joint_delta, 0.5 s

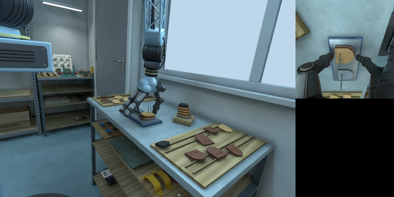R joints 29 46 25 126 -50 19 -140, 561 -53 54, 0 6 -100, -100 4 1, 67, tips 0 -46 176, 30 125 157, 0 44 178, -30 122 159. Torso joints 554. Base. Camera 134 -631 307, 57 78 -25, 81 -58 7

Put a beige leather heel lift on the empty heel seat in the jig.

R529457569505547556477501t500499500i500499500m500500500r500502498
